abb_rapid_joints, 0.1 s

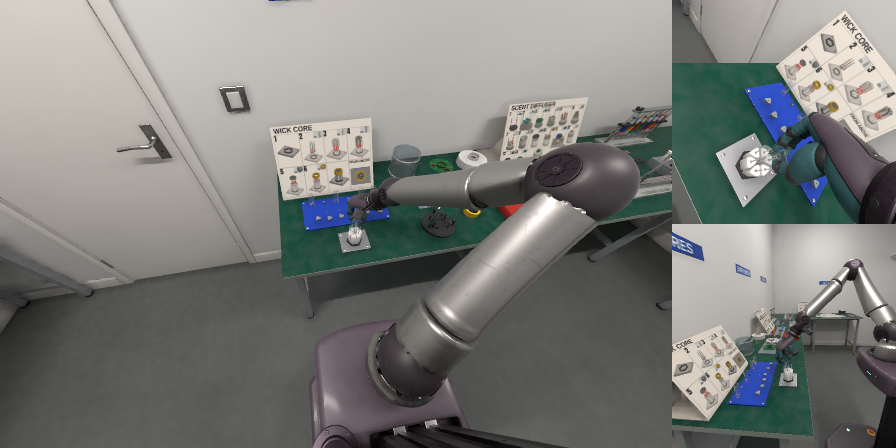R joints 56 39 56 115 -29 15 -20, 511 -8 888, -2 -3 -100, 85 52 -3, 10, tips 15 32 125, 25 56 126, 6 57 126, -10 41 60, -21 40 55. Torso joints 638. Base. Head -9 52. Camera 16 141 1517, 61 -9 -78, -15 -99 0
MoveAbsJ [56.3,38.7,56.1,115.2,-29.1,14.9,-19.8], vmax, fine, tool0;
g_MoveTo 9.7;
Set_thumb [15.4,31.8,124.9];
Set_index [24.7,55.7,126.4];
Set_middle [6.2,57.4,126.4];
Set_ring [-9.6,41.5,60.5];
Set_little [-21.5,40.3,55.1];
Set_torso [637.7];
Set_base [0.0,0.0,0.0];
Set_head [-8.6,51.6];

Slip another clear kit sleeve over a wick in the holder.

g_MoveTo 14.3;
Set_thumb [15.4,28.8,124.9];
Set_index [24.7,59.7,126.4];
Set_middle [6.2,60.4,126.4];
Set_ring [-9.6,41.6,60.2];
Set_little [-21.2,40.3,55.1];
